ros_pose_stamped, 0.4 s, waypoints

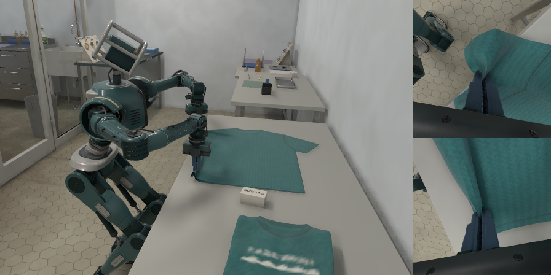R 437 -192 837, 0 0 -100, 100 1 0, 3. L 348 253 871, -6 10 -99, 85 53 1, 4. Base. Camera 652 -1398 1468, -13 92 -37, 99 16 3
right_pose: {position: {x: 0.4371, y: -0.1922, z: 0.8370}, orientation: {x: 0.704, y: 0.710, z: -0.003, w: 0.001}}
right_gripper: {position: 0.0034}
left_pose: {position: {x: 0.3483, y: 0.2528, z: 0.8715}, orientation: {x: -0.483, y: -0.874, z: -0.032, w: 0.049}}
left_gripper: {position: 0.0041}
base: {forward: 0.0000, left: 0.0000, turn_left: 0.000}

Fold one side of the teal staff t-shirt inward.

right_pose: {position: {x: 0.4007, y: -0.1929, z: 0.8415}, orientation: {x: 0.704, y: 0.710, z: -0.004, w: -0.001}}
right_gripper: {position: 0.0000}
left_pose: {position: {x: 0.3178, y: 0.2540, z: 0.8810}, orientation: {x: -0.490, y: -0.867, z: -0.045, w: 0.077}}
left_gripper: {position: 0.0000}
base: {forward: -0.0001, left: 0.0000, turn_left: 0.000}
